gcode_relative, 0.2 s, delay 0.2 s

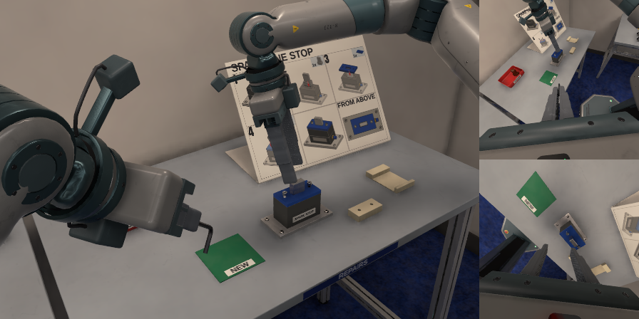R 523 -248 153, -24 -9 -97, 41 -91 -1, 58. L 440 96 283, 18 -68 -71, -97 -26 0, 4. Base. Camera 122 359 586, 57 -65 -49, -77 -64 -5

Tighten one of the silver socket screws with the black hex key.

T1 G91 G1 X-5.2 Y22.3 Z6.8 A1.2 B6.5 C-21.4 S58.2
T2 G91 G1 X11.2 Y-41.1 Z-2.5 A0.0 B0.0 C0.0 S0.0
